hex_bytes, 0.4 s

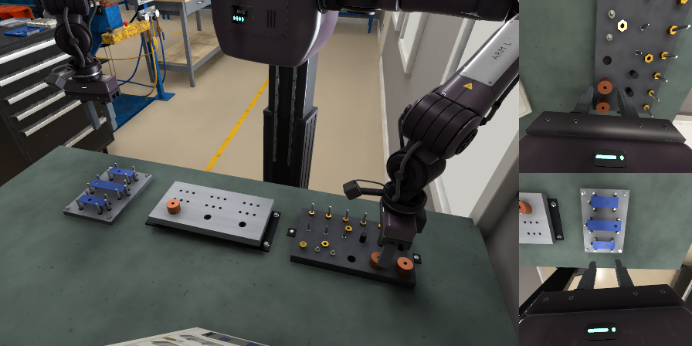R -388 388 696, 0 100 0, -99 0 16, 34. L 244 503 399, 0 100 0, 27 0 96, 45. Base. Camera 571, 0 61 79, 100 0 0

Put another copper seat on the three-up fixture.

800800800800800800B037F680C92F800800800985800800800
